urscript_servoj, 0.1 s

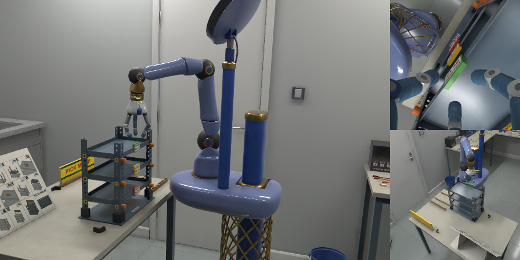R joints -15 1 33 101 -1 78 43, 310 265 356, 1 0 -100, 100 8 1, 45, tips 0 -30 147, 27 16 146, -26 15 146. Torso joints 588. Base. Camera -496 1843 738, 32 -93 -20, -94 -33 3
servoj([-0.2557, 0.0096, 0.5681, 1.7598, -0.0147, 1.3699, 0.7454])
rq_move(175)
set_thumb([0.000, -0.030, 0.147])
set_index([0.027, 0.016, 0.146])
set_middle([-0.026, 0.015, 0.146])
set_torso([0.588])
set_base([0.000, 0.000, 0.0000])

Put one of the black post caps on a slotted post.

servoj([-0.2535, 0.0140, 0.5656, 1.7112, -0.0168, 1.4141, 0.6870])
rq_move(174)
set_thumb([0.000, -0.031, 0.147])
set_index([0.027, 0.015, 0.146])
